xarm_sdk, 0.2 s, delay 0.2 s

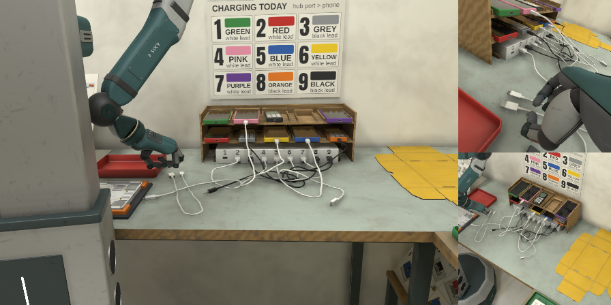R 213 -229 858, 44 -2 -90, -6 -100 -1, 4, tips 17 33 107, 18 61 107, 7 44 74. Base. Camera -742 -263 1178, 95 -14 -29, -15 -99 -3
arm.set_servo_cartesian([213.4, -229.2, 857.5, -179.6, -25.8, -3.4])
arm.set_gripper_position(38)
arm.move_thumb(17.5, 33.1, 106.6)
arm.move_index(18.0, 61.0, 107.4)
arm.move_middle(6.6, 43.7, 74.3)
base.move(0.0, 0.0, 0.0)

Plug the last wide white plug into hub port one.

arm.set_servo_cartesian([218.5, -233.4, 851.2, -179.8, -25.5, -2.8])
arm.set_gripper_position(36)
arm.move_thumb(17.5, 33.3, 106.2)
arm.move_index(18.1, 61.1, 107.3)
arm.move_middle(6.6, 43.8, 74.5)
